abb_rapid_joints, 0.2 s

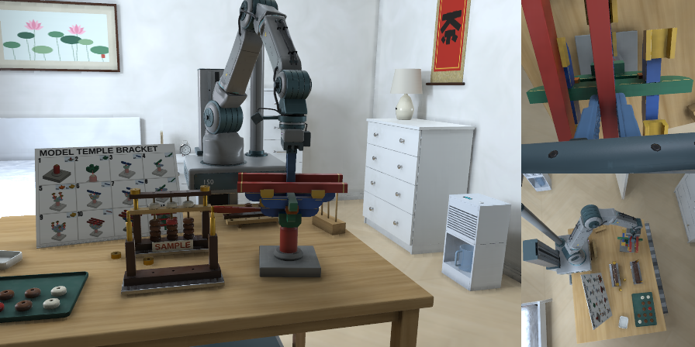R joints -23 29 -15 103 9 49 106, 550 97 997, 0 -1 -100, -98 21 0, 17. Torso joints 561. Base. Camera 1556 -215 1217, -95 22 -20, 23 97 1
MoveAbsJ [-23.2,29.5,-15.4,103.3,9.5,48.8,105.6], vmax, fine, tool0;
g_MoveTo 17.4;
Set_torso [561.0];
Set_base [0.0,0.0,0.0];

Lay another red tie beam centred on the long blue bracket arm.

MoveAbsJ [-23.1,29.8,-15.3,103.5,9.6,48.3,105.5], vmax, fine, tool0;
g_MoveTo 10.6;
Set_base [0.0,0.1,0.0];
